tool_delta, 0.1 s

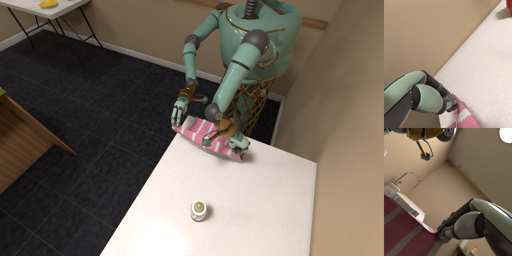R -63 568 415, -26 64 -72, -29 -76 -58, 0, tips 12 35 106, 19 41 105, 3 41 107. L 157 570 296, 3 100 7, -94 0 34, 0, tips 17 -42 102, 14 -50 107, 4 -38 102. Camera 714, 0 82 57, 100 0 0

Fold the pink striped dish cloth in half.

R500496501501500500500t503526490i496484492m501490495 L499499504498499500501t498487493i502519493m500500500
